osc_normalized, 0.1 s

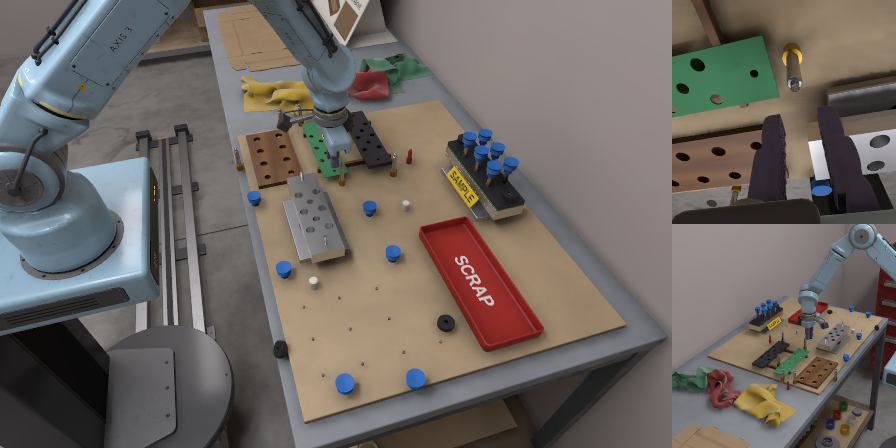R 556 118 93, 0 0 -100, 1 -100 0, 22. Base. Camera 368 -617 683, 18 66 -73, 96 -27 -2

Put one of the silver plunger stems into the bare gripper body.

[0.029, -0.008, -0.041, 0.000, 0.000, 0.000, 0.43, 0.000, 0.000, 0.000]
